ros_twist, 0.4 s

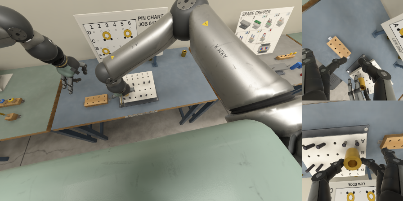R 511 82 963, 44 1 -90, -1 100 1, 37, tips 0 -28 144, 23 78 145, 0 26 146, -23 78 145. L 578 284 1082, 36 3 -93, 67 -70 23, 28, tips 0 23 145, 23 -99 132, 0 -22 146, -23 -103 129. Base. Camera 120 -9 1511, 48 -10 -87, -20 -98 0

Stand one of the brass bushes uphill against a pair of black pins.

right_twist: {linear: {x: 0.010, y: 0.000, z: -0.032}, angular: {x: 0.00, y: 0.00, z: 0.00}}
right_gripper: {position: 0.022}
right_thumb: {thumb_x: 0.000, thumb_y: 0.000, thumb_z: 0.000}
right_index: {index_x: 0.000, index_y: 0.000, index_z: 0.000}
right_middle: {middle_x: 0.000, middle_y: 0.000, middle_z: 0.000}
right_ring: {ring_x: 0.000, ring_y: 0.000, ring_z: 0.000}
left_twist: {linear: {x: 0.001, y: -0.001, z: 0.000}, angular: {x: 0.00, y: 0.00, z: 0.00}}
left_gripper: {position: 0.028}
left_thumb: {thumb_x: 0.000, thumb_y: 0.000, thumb_z: 0.000}
left_index: {index_x: 0.000, index_y: 0.000, index_z: 0.000}
left_middle: {middle_x: 0.000, middle_y: 0.000, middle_z: 0.000}
left_ring: {ring_x: 0.000, ring_y: 0.000, ring_z: 0.000}
cmd_vel: {linear: {x: 0.000, y: 0.000}, angular: {z: 0.000}}
